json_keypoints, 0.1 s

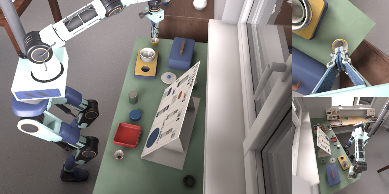R 588 374 76, 4 2 -100, -55 83 -1, 0. Base. Camera 400 -955 1152, 6 62 -78, 99 -10 0
{"arm": {"points": [583.4, 371.9, 195.5, 593.8, 365.6, 75.7, 582.8, 382.3, 75.5]}, "base": [0.0, 0.0, 0.000]}

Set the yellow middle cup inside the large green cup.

{"arm": {"points": [582.3, 370.9, 170.5, 592.7, 364.7, 50.7, 581.7, 381.4, 50.5]}}
